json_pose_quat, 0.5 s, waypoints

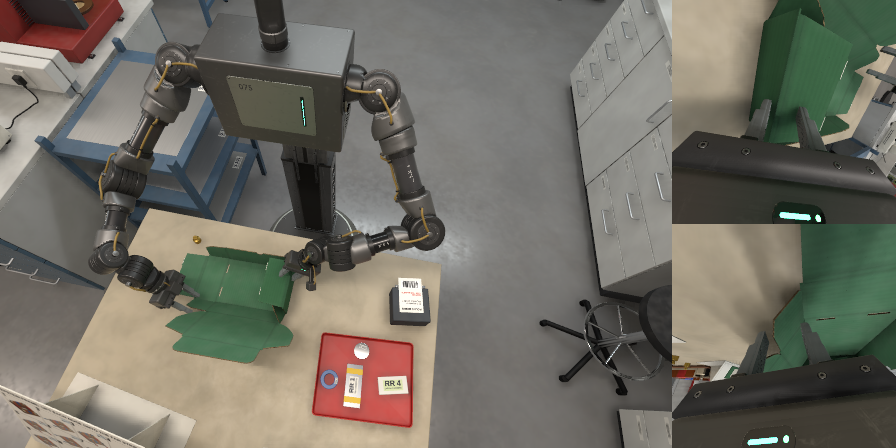R 575 -233 924, 13 53 -84, -99 0 -15, 46. L 434 60 949, 20 -53 -83, 4 -84 54, 36. Base. Camera 755 279 2036, -44 -8 -89, -19 98 0
{"right": {"position": [0.575, -0.233, 0.924], "rotation": [0.247, -0.691, 0.664, 0.144], "gripper": 0.046}, "left": {"position": [0.434, 0.060, 0.949], "rotation": [0.280, 0.955, 0.045, 0.090], "gripper": 0.036}, "base": [0.000, 0.000, 0.000]}

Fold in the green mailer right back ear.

{"right": {"position": [0.578, -0.221, 0.902], "rotation": [0.248, -0.690, 0.665, 0.142]}, "left": {"position": [0.434, 0.060, 0.944], "rotation": [0.273, 0.957, 0.045, 0.089]}}
